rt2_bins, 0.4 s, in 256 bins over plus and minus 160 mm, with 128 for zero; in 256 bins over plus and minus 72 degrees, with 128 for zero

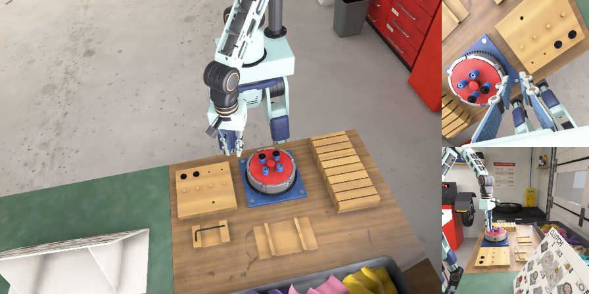R 426 -117 148, 0 0 -100, -36 -93 0, 20. Base. Camera 1023 -134 903, -63 -2 -77, 13 98 -13

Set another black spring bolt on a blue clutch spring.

0 117 46 120 128 128 156 219 128 128 128
